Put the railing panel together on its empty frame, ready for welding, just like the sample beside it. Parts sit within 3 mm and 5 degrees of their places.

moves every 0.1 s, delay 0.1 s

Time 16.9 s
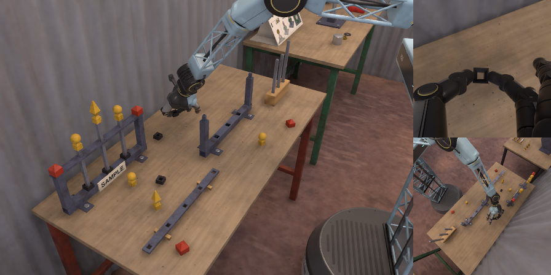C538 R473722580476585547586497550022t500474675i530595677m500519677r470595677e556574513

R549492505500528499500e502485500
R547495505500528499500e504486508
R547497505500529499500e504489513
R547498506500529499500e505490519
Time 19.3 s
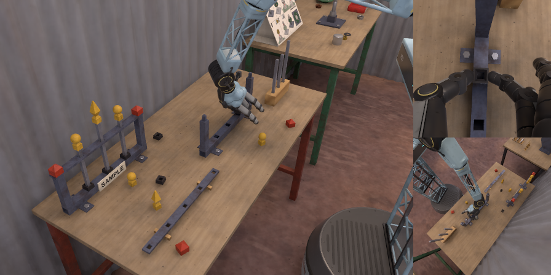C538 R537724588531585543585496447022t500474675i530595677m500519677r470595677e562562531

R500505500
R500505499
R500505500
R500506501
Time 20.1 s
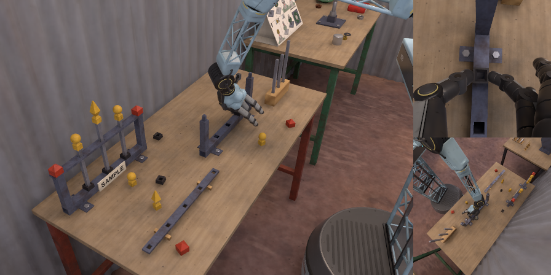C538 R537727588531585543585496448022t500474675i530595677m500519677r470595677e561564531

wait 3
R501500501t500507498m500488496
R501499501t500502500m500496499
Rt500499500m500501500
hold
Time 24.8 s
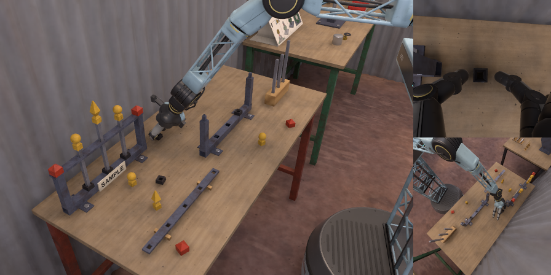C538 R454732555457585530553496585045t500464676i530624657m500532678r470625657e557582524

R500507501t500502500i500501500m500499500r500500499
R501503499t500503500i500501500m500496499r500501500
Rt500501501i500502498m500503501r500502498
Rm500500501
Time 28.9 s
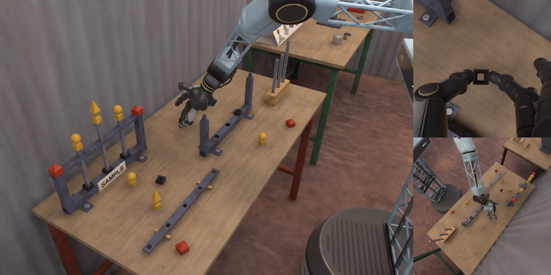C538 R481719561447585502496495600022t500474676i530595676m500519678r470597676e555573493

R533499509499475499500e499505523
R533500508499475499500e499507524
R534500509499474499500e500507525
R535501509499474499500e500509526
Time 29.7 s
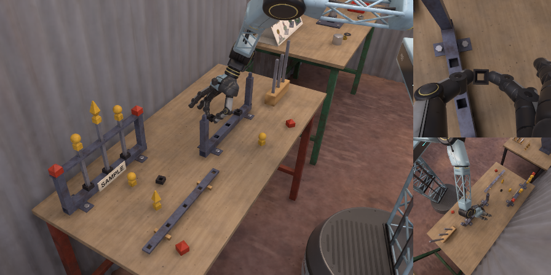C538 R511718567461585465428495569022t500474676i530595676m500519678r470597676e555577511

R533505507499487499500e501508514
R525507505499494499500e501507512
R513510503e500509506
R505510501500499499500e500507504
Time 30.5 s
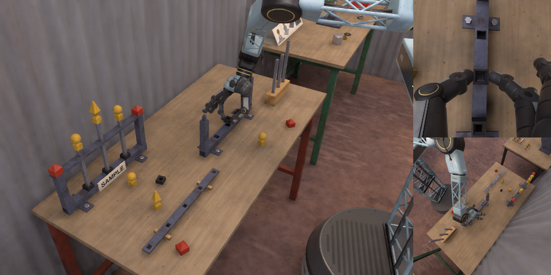C538 R526722570469585457415496553022t500474676i530595676m500519678r470597676e555582517

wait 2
R501501500
R501503500
R500504501499500500500
R500505501
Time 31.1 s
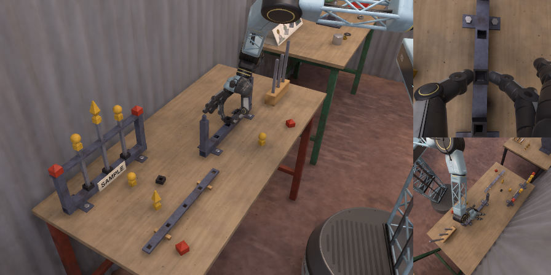C538 R526723570469585457415496553022t500474676i530595676m500519678r470597676e555583518

R500505501
R500505500500501500500
R500504499
R500505500
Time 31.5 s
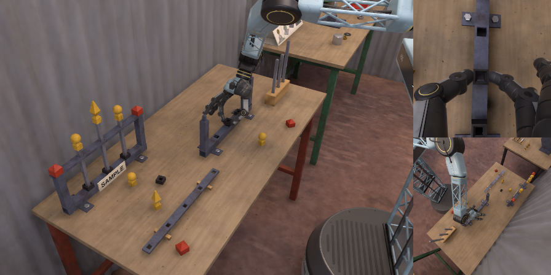C538 R526725571469585456416497554022t500474676i530595676m500519678r470597676e556584519

R500505500
R500505500
R500504500
hold
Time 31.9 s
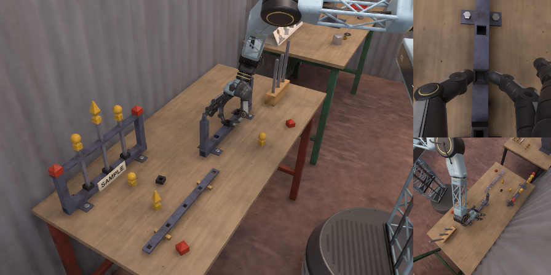C538 R526727571469585456416497554022t500474675i530595676m500519678r470597676e556586520

R500500500
hold
hold
hold
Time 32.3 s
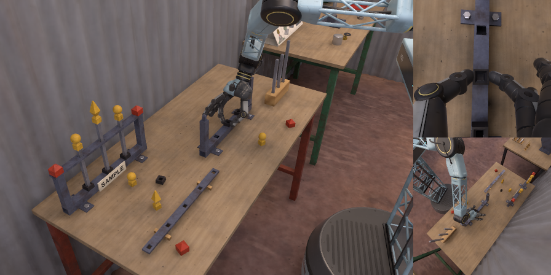C538 R526727571469585457416497554022t500474675i530595676m500520678r470597676e556585520

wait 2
R500500500t500506498m500491497
Rt500499500m500499500
Rm500501500
hold
Rt500499500m500501500
hold
Rt500495500i500502499m500505500r500502499
R500499500t500490500i500515492m500511500r500514492
Rt500492500i500517491m500509500r500520487
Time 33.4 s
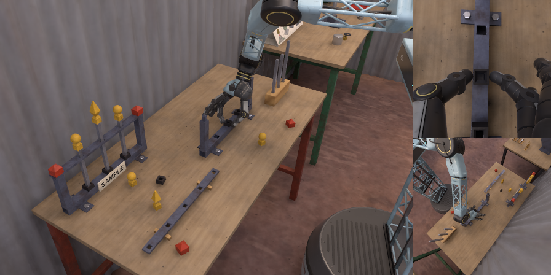C538 R526727571469585457416497554031t500470676i530596675m500524678r470598675e556585520

Rt500496500i500516490r500520487
R500498500t500501500i500515489r500514490
R500488500i500512491r500508493
R499476498i500509493r500504496
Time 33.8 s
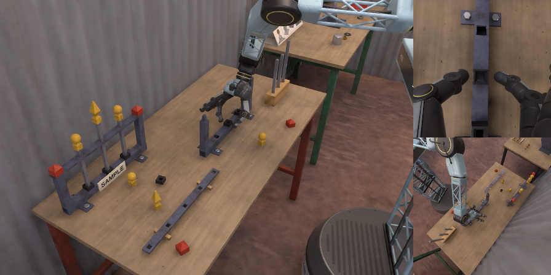C538 R526726571469585457416497554044t500465676i530618662m500532678r470622660e556585520

R494466491500503500500r500504496e500473484
R489460483500506500500t500499500m500502500r500503497e501465476
R485456477500508500500i500501499e503459470
R484454475500509499500r500503497e505458468
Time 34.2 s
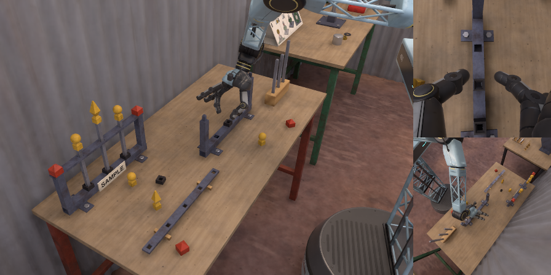C538 R522711566466585459419496559044t500465676i530624657m500533678r470620661e556573514

R483455474499510499500r500503497e508457466
R481456472500511500500r500503497e510460465
R480459470500512500500r500503497e512462462
R478462467500512500500r500504497e514464462
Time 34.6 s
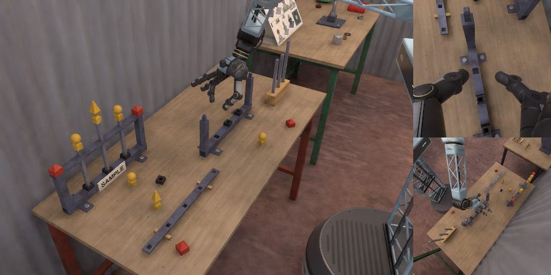C538 R514691554460585465430496572045t500465676i530625657m500534678r470617664e559555499

R476468464500512500500e516468461
R474473461500513500500e516473459
R472481458500513499500r500505496e515480458
R470489456500513499500r500505496e514487459
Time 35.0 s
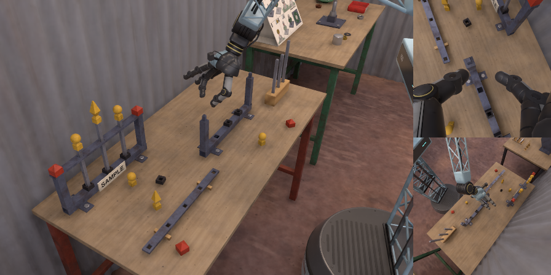C538 R503678539454585474445497584045t500465676i530625657m500534678r470620661e566540481

R469500455500514500500e511497462
R469508455500514501500r500502498e509503463
R471518457501513500500r500502498e505512466
R473526460501513500500e501519469
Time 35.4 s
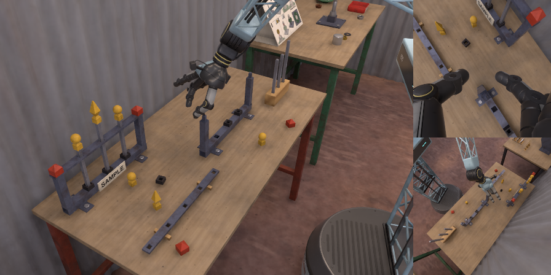C538 R490679520451585483464497593046t500465676i530625657m500534678r470623659e571538465

R475533464501513500500r500503497e498525473
R478538467500512500500e496530477
R480541470500511500500e495534480
R481543472501510501500
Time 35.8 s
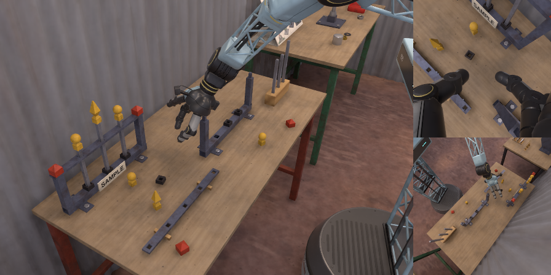C538 R480694505450586493482497598046t500465676i530625657m500534678r470622659e570548454

R482543474501509501500
R484541477500508500500
R487535482500506500500
R490529486
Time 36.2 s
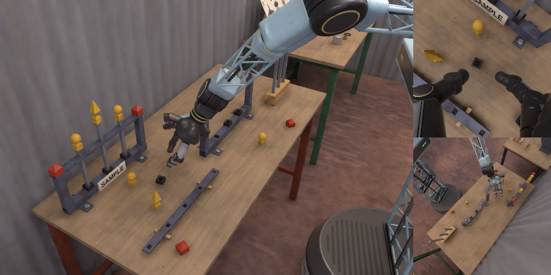C538 R472712494450586500495497600046t500465676i530625657m500534678r470622659e568562449

R493522489500501501500
R495515492
R497507497
hold
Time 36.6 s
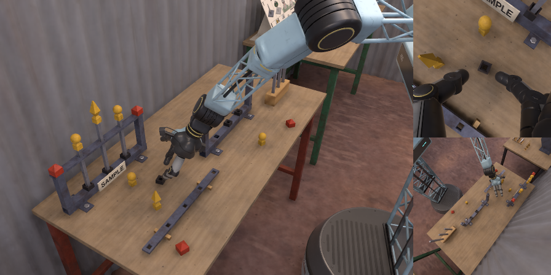C538 R469720490449586501497497600046t500465676i530625657m500534678r470622659e566571447

hold
R500500500
R500501500500501500500
R497504501500505500500
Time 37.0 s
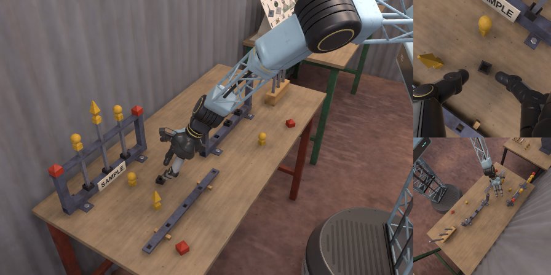C538 R469720490449586501497497600046t500465676i530625657m500534678r470622659e566571447

R494509502500509500500
R492512503500512499500
R492513503500515499500
R493512503501516500500
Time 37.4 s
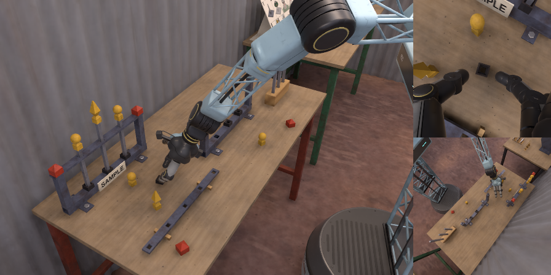C538 R466724491450586509511497599046t500465676i530625657m500534678r470622659e565573451

R494513502501515500500
R494514501500513500500
R495515502500510500500t500502500m500497500r500503497
R498514501i500499501m500496499r500502498
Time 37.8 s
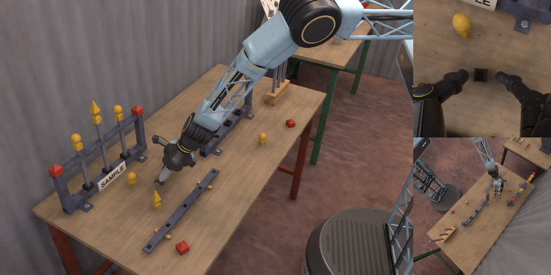C538 R464731492453586520532496595046t500465676i530625657m500534678r470622659e560574462

R499511500500501500500t500506499i500495504m500490498r500499500
R500506500t500501500i500500499m500498500r500503497
Ri500502499m500502500r500503497
Rt500501501m500500501r500506494
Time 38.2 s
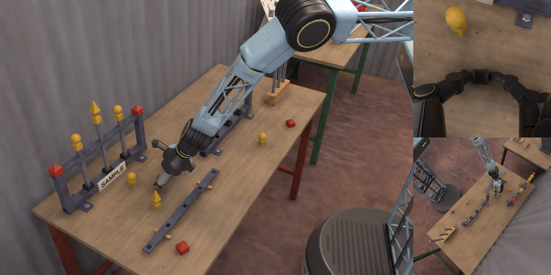C538 R463734492454586521535496594036t500468675i530622659m500528677r470619662e559578465

Rt500504500m500496500
Rm500496500
Rt500505500m500495500
Rt500505500m500496500
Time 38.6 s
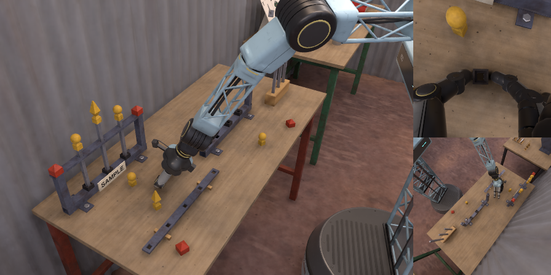C538 R463734492454586521535496594032t500470676i530625657m500526678r470619662e559578464

Rm500496500
Rt500505500m500496500
Rt500499500m500496500
Rt500503499i500499501m500496499r500505496
R500501500t500507497i500493506m500489496r500502499
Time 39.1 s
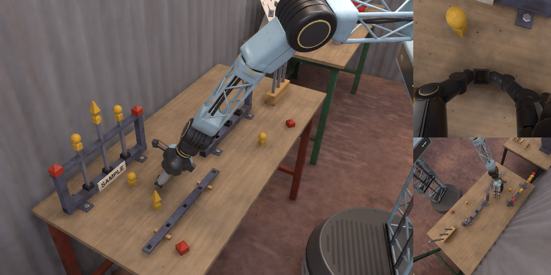C538 R463734492454586521535496594025t500473676i530625657m500522678r470619662e559578464

Rt500512496m500484493r500497502
Rt500511497i500492506m500486495r500492506
Ri500492506m500485494r500492506
Rt500511497i500492506r500492506
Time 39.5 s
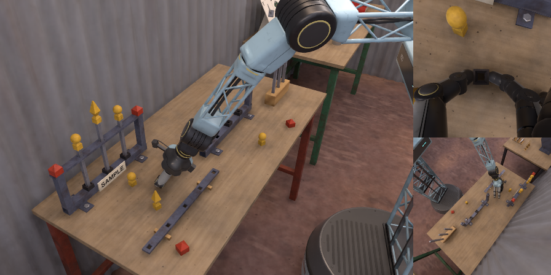C538 R463734492454586521535496594022t500474675i530617663m500520677r470616664e559578464

R500499501i500492505r500492505
R500495501i500492505r500492505
R500489500t500509497i500492505m500488495r500492505
R500482500t500505499i500492505m500493498r500492504
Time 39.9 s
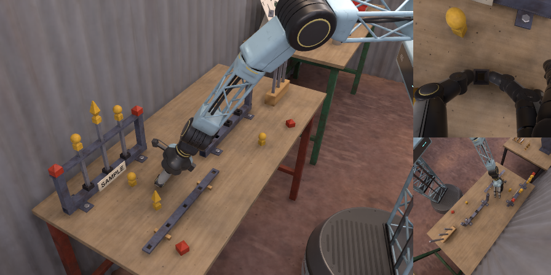C538 R463733492454586521535496594022t500475676i530607670m500520677r470606671e559578465

R500480500t500504499i500492504m500495498r500495503
R500487500t500505498i500494503m500492497r500497501
Rt500507498i500495502m500490497r500497501
Rt500508497i500496502m500488496
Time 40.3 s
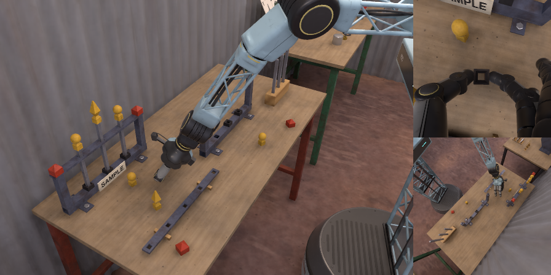C538 R463727492454586521534496594023t500474676i530598675m500521677r470599675e560571466

Rt500509497m500487495r500496501
R501496502t500511496m500484494r500497501
R503488504500498500500
R507478508500496500500
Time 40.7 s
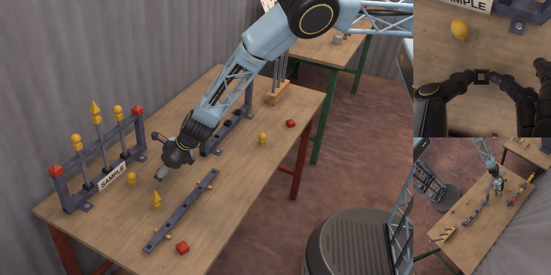C538 R464726492454586521534496594022t500475675i530595676m500521677r470595676e560571466

R511466512500492500500
R514457515500489500500
R516453517500487499500
R517452519500485499500
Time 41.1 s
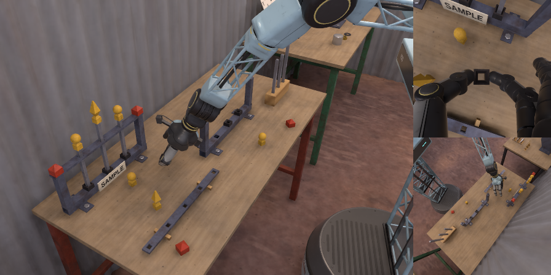C538 R468710498451586514521496598022t500475675i530595676m500521677r470594676e565561457

R518452523500483500500
R521454526500482500500
R524459528500481500500
R527464533500481499500
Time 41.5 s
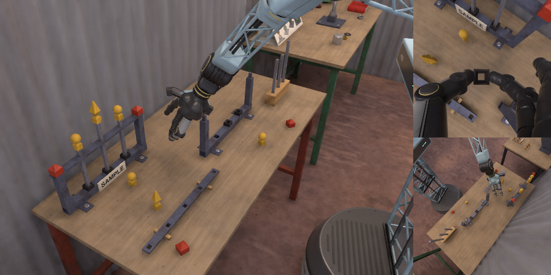C538 R476690507449586501496496600022t500475675i530595676m500521677r470594676e570545456

R530471537500480499500
R532479541500479499500
R534489543500479499500e495491537
R535497544500480499500e491500539
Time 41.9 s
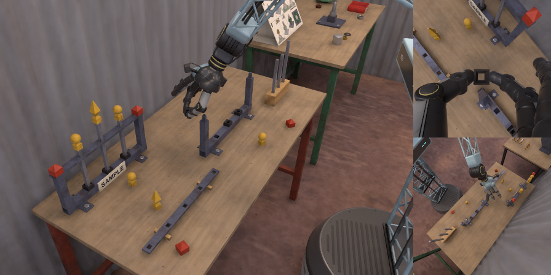C538 R490679522451586487466495594022t500475675i530595676m500521677r470594676e572534468

R536507543499480499500e488508542
R534516542499480499500e485516544
R530529538500480499500e482527542
R524539531500481500500e480536539
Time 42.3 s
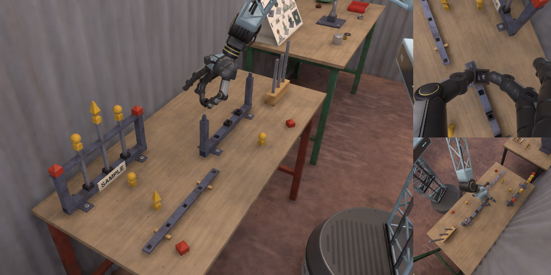C538 R504682540458586473440496580022t500475675i530595676m500521677r470594676e568536484

R517548522500483500500e480545534
R511551516500485499500e483547529
R508550511500487499500e486546524
R506546508500489500500e489542520
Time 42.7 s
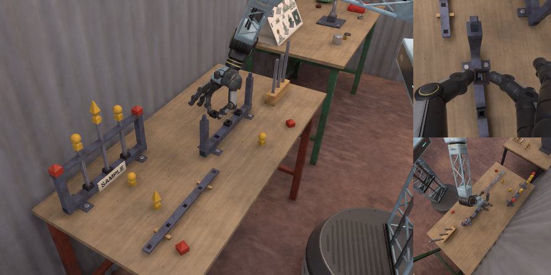C538 R511703548466586463422497562022t500475675i530595676m500521677r470594676e560554499

R505540505500492501500e492535515
R504532504500496500500e495527511
R502523502e497519506
R500515501e498513502
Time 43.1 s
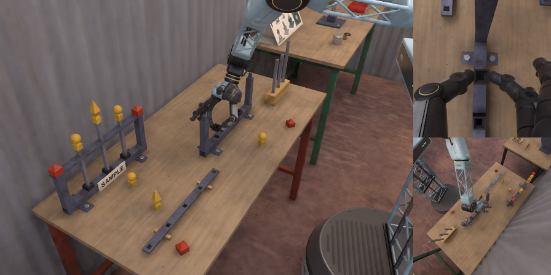C538 R513719550471586459416497554022t500475675i530595676m500521677r470594676e556570506

R500507500
hold
hold
hold
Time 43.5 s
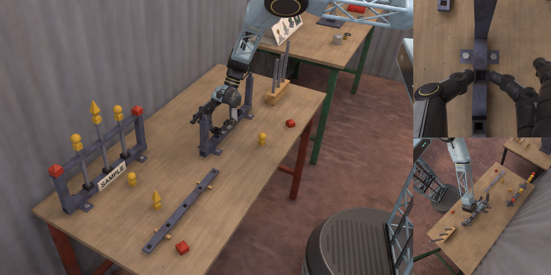C538 R513722550470586459416497554022t500475675i530595676m500521677r470594676e555573507

R500500500
R501501500
R501503500
R501504500
R501504500
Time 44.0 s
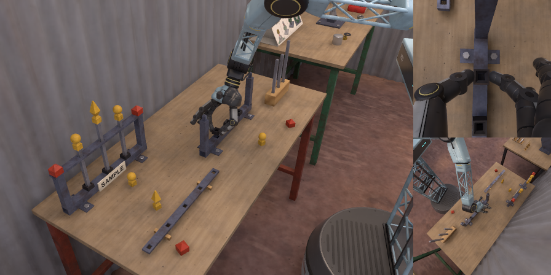C538 R514723550470586459416497554022t500475675i530595676m500521677r470594676e555574507

R501504500
R500505500
R500505500
R500505500
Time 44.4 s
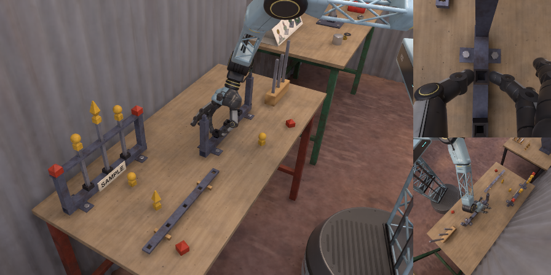C538 R514725550470586459416497554022t500475675i530595676m500521677r470594676e555575508

R500504500
R500504500
R501504500
R501504500
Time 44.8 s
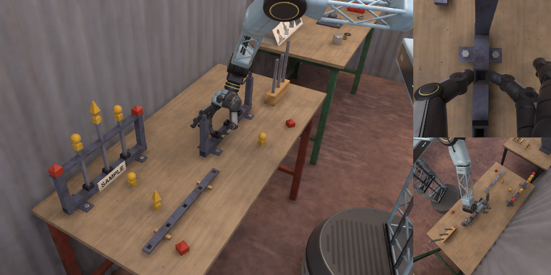C538 R514727550470586459416497554022t500475675i530595676m500521677r470594676e555577508

R501504500
R500504500500500500500
R500500500
hold
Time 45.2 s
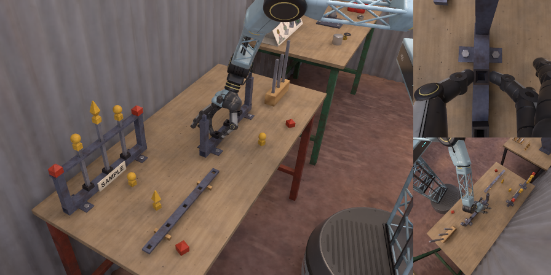C538 R514727550470586459416497554022t500475675i530595676m500521677r470594676e555577509

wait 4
Rt500508498m500486495
Rt500497503i500499500m500501502r500499501
Rt500466509i500498501m500531508r500498502
Rt500448506i500497502m500549507r500497502
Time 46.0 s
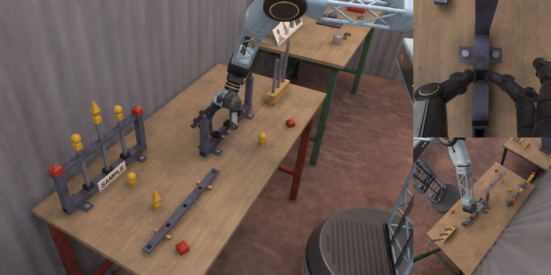C538 R514727550470586459416497554027t500473677i530594677m500523679r470594676e555577509

Rt500444498i500497501m500560497r500496501
Rt500460494
Rt500478494m500524493r500499500
Rt500488495m500510497
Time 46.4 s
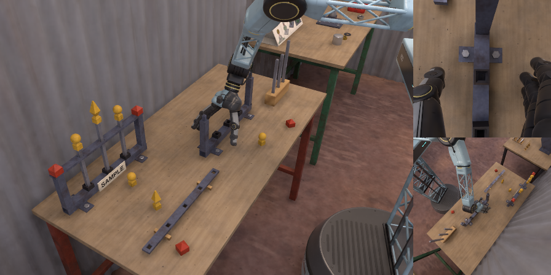C538 R514727550470586459416497554145t500415680i530590678m500584680r470590678e555577509

hold
R500496500t500499498i500497500m500497500r500496500
R501486500t500504499i500493500m500492500r500493500
R500474499t500508500i500491500m500490500r500491500
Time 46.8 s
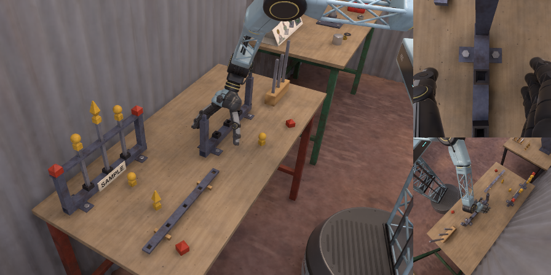C538 R514726550470586459416497554152t500410676i530588678m500587678r470588678e555576509

R499463495501500499500t500510500i500490500m500490500r500490500e504470485
R497455491502499498500t500510500i500490500m500490500r500490500e506464476
R496450488504499498500t500509500i500490500m500490500r500490500e509459471
R496448487504500497500t500507500i500490500m500490500r500490500e511459469
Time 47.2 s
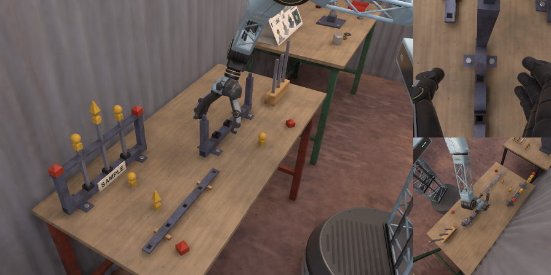C538 R513709548471588461416496554129t500421677i530575678m500574678r470575678e557564503

R496448485504500497500t500506499i500489500m500489500r500489500e513460467
R494451480505499496500t500506499i500489500m500489500r500489500e515462465
R492455473505499496500t500507499i500489500m500489500r500489500e517466461
R489460466505500496500t500509500i500489500m500489500r500489500e518472457
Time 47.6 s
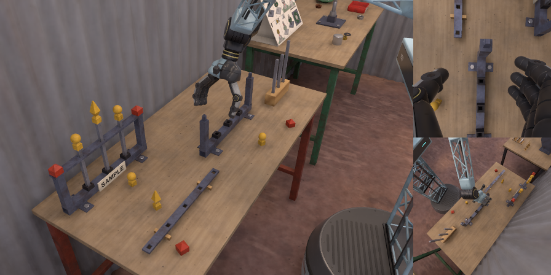C538 R511688541475591468416496554108t500429676i530562678m500561678r470561678e563546489

R487469459505500496500t500509500i500488500m500489500r500489500e518479453
R485478453506499496500t500510500i500488500m500489500r500488500e517487452
R484487449506499496500t500510500i500488500m500489500r500488500e516494452
R484494448506499496500t500511500i500489500m500488500r500488500e514501454
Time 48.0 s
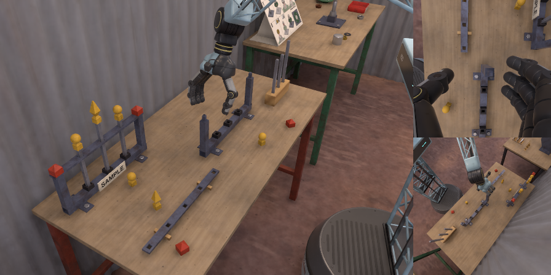C538 R505675523480595475415496553085t500439676i530548678m500547678r470548678e570536469

R484501448506500496500t500510500i500489500m500489500r500489500e513507456
R484508448506500497500t500510500i500495500m500495500r500495500e511513458
R485514450506500497500t500510500i500495500m500496500r500496500e509519460
R486520452506500497500t500511500e506526463
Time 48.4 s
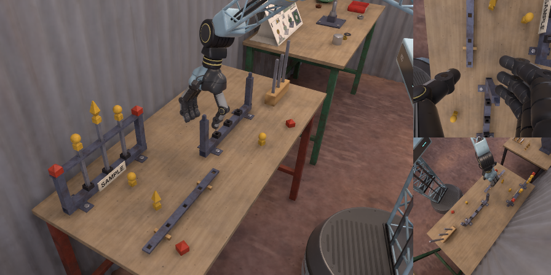C538 R498677501485598484415496553063t500450676i530537678m500537678r470537678e576539450

R487527456505500497500t500511500e504531467
R488533460505499497500t500502499i500497499m500497499r500497499e502534472
R489538464505499497500t500501500i500499500m500499500r500499500e500538476
R490542467505500498500t500503500e499541479
